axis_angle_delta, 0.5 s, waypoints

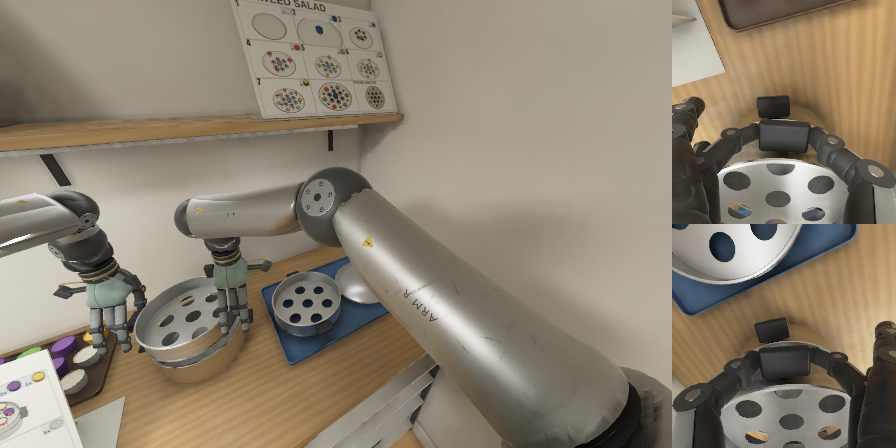R 612 90 154, 0 0 -100, -99 12 0, 42, tips 0 -30 145, 23 87 142, 0 29 146, -23 87 142. L 640 343 153, 1 0 -100, 99 -12 1, 42, tips 0 31 145, 23 -78 145, 0 -28 146, -23 -78 145. Base. Head -18 31. Camera 143 -25 644, 82 -27 -51, -31 -95 0

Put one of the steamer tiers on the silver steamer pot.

right position: 2.1 -0.1 -0.8; rotation: 0.00 -0.03 1.00 7.7; gripper: 2.7; thumb: 0.0 2.2 -0.7; index: 0.0 0.0 0.0; middle: 0.0 -3.4 -1.3; ring: 0.0 0.0 0.0
left position: -1.5 0.1 -0.8; rotation: 0.00 0.03 1.00 8.0; gripper: 2.7; thumb: 0.0 -2.3 -0.7; index: 0.0 0.0 0.0; middle: 0.0 3.3 -1.3; ring: 0.0 0.0 0.0
base: 0.0 0.0 0.0
